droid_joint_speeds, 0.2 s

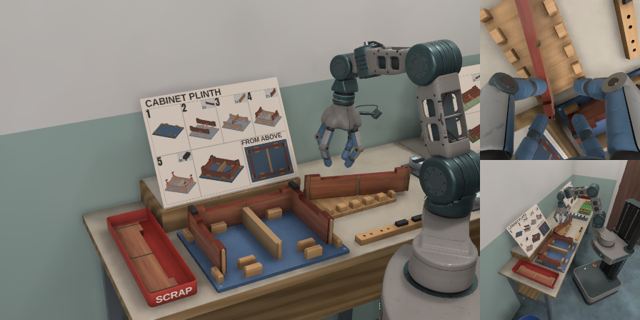R joints 91 -48 15 98 -15 69 -92, 358 -381 142, 2 10 -99, 46 88 10, 57, tips 0 -38 158, 38 0 157, 0 38 158, -38 0 158. Torso joints 558. Base. Camera 140 1167 885, 28 -85 -44, -95 -31 -1

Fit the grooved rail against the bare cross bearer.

[0.28, -0.09, 0.04, 0.03, 0.57, -0.12, -1.15, 0.64, 0.000, 0.000, 0.000, 0.000, 0.000, 0.000, 0.000, 0.000, 0.000, 0.000, 0.000, 0.000, 0.000, 0.000, 0.000, 0.00]
